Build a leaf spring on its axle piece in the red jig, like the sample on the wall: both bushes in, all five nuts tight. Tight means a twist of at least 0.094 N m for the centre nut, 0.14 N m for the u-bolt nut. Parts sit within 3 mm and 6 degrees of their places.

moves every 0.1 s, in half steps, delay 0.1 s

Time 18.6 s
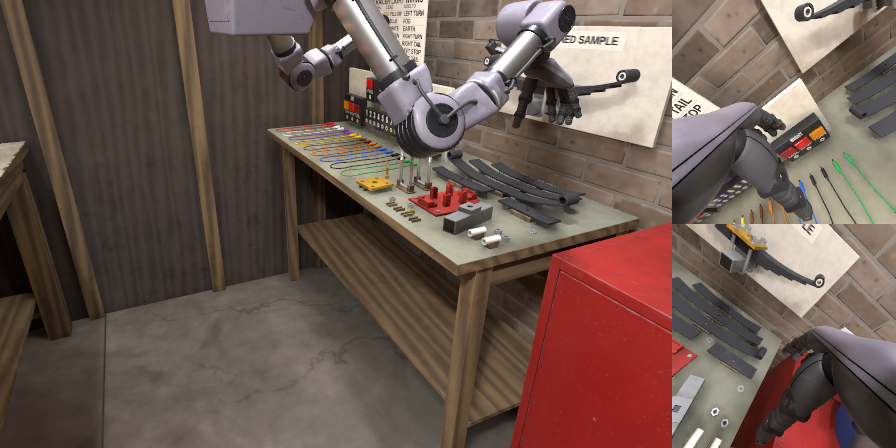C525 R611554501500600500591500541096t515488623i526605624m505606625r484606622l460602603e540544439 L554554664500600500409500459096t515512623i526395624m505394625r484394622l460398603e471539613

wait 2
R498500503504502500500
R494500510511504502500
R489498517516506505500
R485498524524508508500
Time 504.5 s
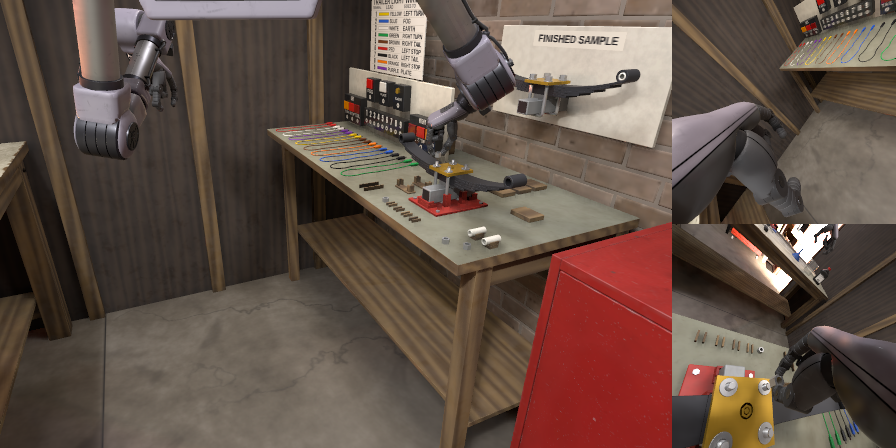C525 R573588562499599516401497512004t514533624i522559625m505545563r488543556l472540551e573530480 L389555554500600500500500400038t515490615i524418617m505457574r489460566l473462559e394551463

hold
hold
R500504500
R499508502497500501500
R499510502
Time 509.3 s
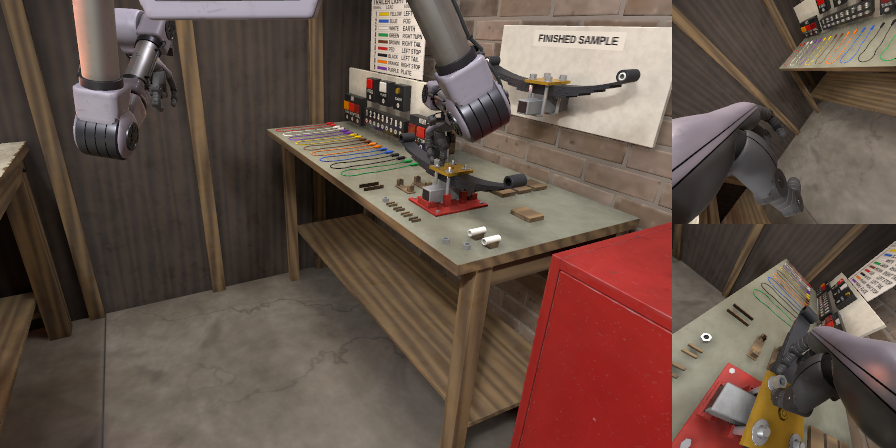C525 R573594562512599507459499591010t515528624i522564625m505543570r488542561l473538556e565540457 L389555554500600500500500400038t515490615i524418617m505457574r489460566l473462559e394551463

R500496504500384504500t500501501i500500501m500501504r500499505l500500503
R500496504500380504500t500503501i500497501
R498496503500390504500t500504501i499494500
R496496502500430504500t500505500
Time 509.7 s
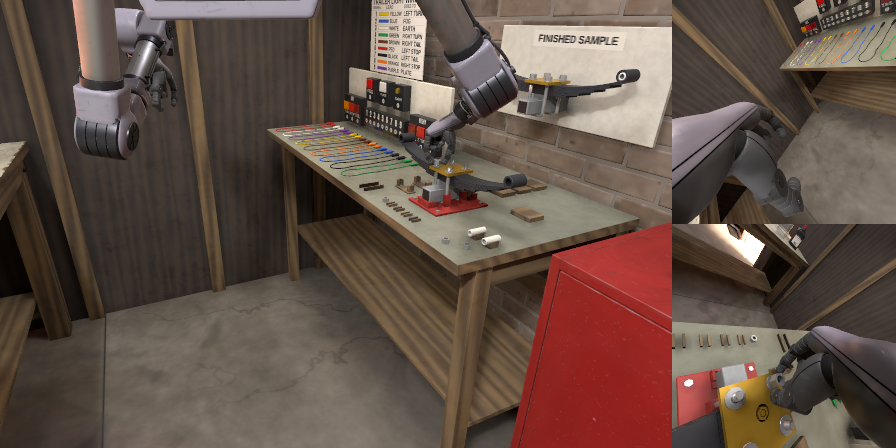C525 R573594563501599513403498524008t515530625i522563626m505544574r489540566l473538560e571532480 L389555555500600500500500400038t515490615i524418617m505457574r489460566l473462559e394551463

R498498499499472502500t500506498i499494498m500500499r500500499l500500499
Rt501511497i499490497m500500497r500500497l500500498
R501500498499514502500t502513496i499487495l500500497
R503500499500560500500t503513496i499486495m500500497r500500497
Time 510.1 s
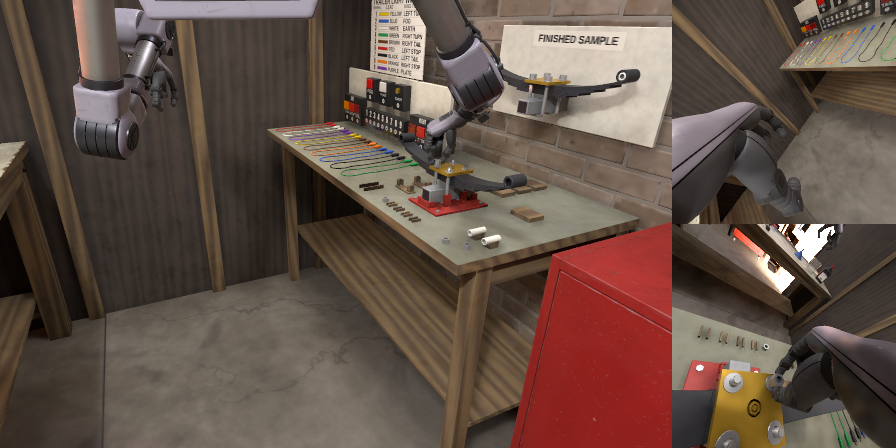C525 R572594563499599513401497515004t514533624i522560626m505544572r489540564l473538558e570531483 L389555555500600500500500400038t515490615i524418617m505457574r489460566l473462559e394551463

R504500498498602499500m500500497r500500497l500500498
R499500497500618500500i499488496m500500497l500500498
R497500498502620501500t503511497m500500497r500500497l500500498
R497500498503616499500t503510497i499488496m500500497r500500497l500500498
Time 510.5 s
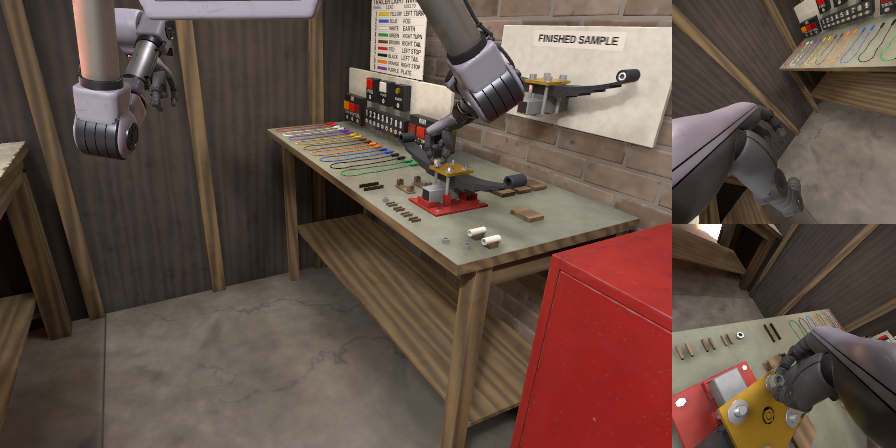C525 R574594563508599509431499572003t514534624i522560626m505544569r489540561l473538556e573534467 L389555555500600500500500400038t515490615i524418617m505457574r489460566l473462559e394551463

R497500498503614499500t503509497i499489496m500500497l500500498
R497502501503618499500t503508498i499491497m500500497r500501497l500501498
R497502501502624497500m500500497l500501498
R497502501502628497500l500501498
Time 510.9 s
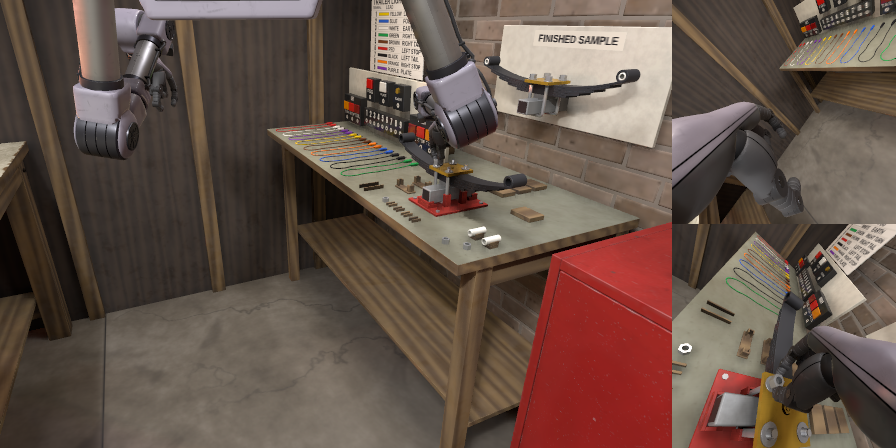C525 R574594562512599500518498598004t514533624i522559625m505544565r488541557l473539553e553546458 L389555554500600500500500400038t515490615i524418617m505457574r489460566l473462559e394551463

R497500501501626498500m500501498r500501499l500501498
R497500501499628497500t504510498
R496500502498628496500
R495500504499626497500
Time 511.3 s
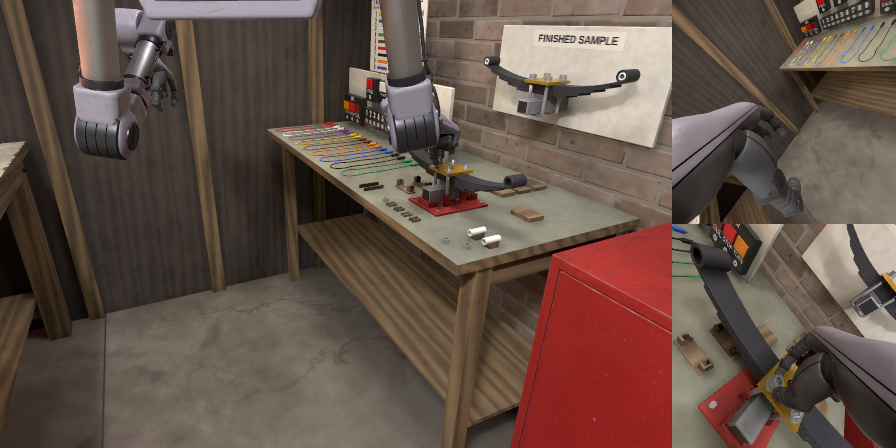C525 R573594561507599490588498547005t513533624i521559625m505545563r488542556l472540551e534549473 L389555554500600500500500400038t515490615i524418617m505457574r489460566l473462559e394551463

R497500505499624497500t504507498i500494498r500501500l500501500
R497498505498586499500t502503499i500497499
Rt500499500i500499500r500499500l500499500
R499500502498470499500i500500499r500499500l500499500
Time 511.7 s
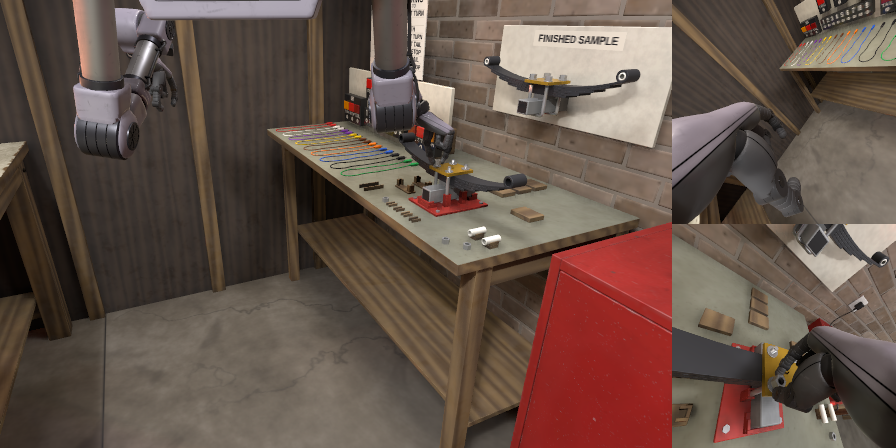C525 R573594562501599488599498489006t513532624i522560626m505545563r488543556l472540551e530545490 L389555555500600500500500400038t515490615i524418617m505457574r489460566l473462559e394551463

R500502500498414499500t500499500i500501500
R499504497498384499500t500499500
R499502497500376500500t500498500i500502500
R500500500502372501500t501495500i501505500m500499502r500500502l500500502
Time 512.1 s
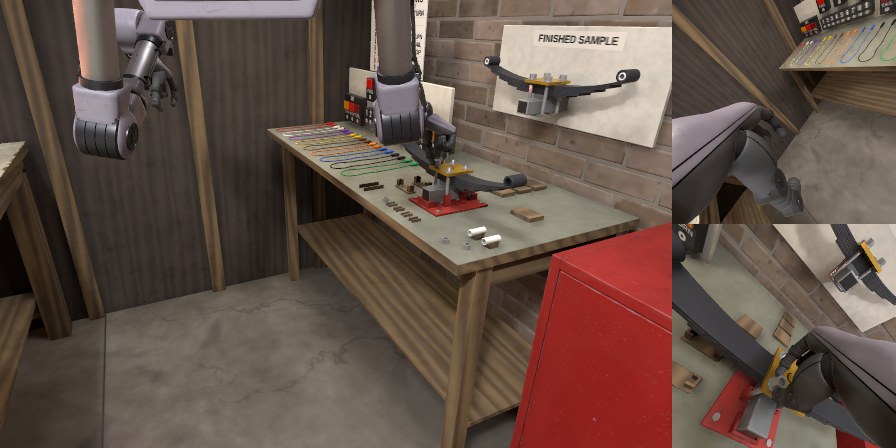C525 R573594562510599490582498557009t513530625i522562626m505545563r488542556l472539551e535550472 L389555555500600500500500400038t515490615i524418617m505457574r489460566l473462559e394551463

R501498498502374501500m500499506r500499505l500499504
R503498499502374501500t501498500i500503500r500498506l501498505
R502498501503370502500t501500500m500500506r500498506l500498505
R502498501502378504500m500500506r500499505l500499504
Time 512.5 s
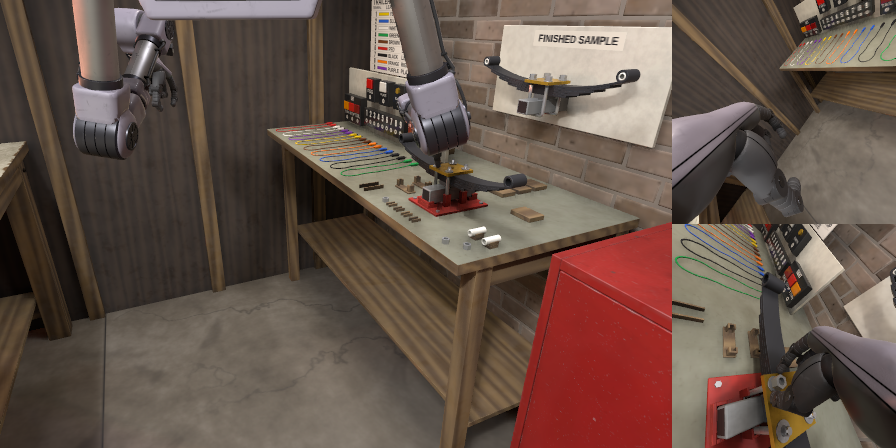C525 R573595562514599501506498600014t514526625i522566626m505544569r489540562l473537556e555545458 L389555554500600500500500400038t515490615i524418617m505457574r489460566l473462559e394551463

R502496501501382503500l500500503
R502496501501384503500m500500503
R500496500501384503500
R499496502500382504500t500504500i500497500m500500501r500500501
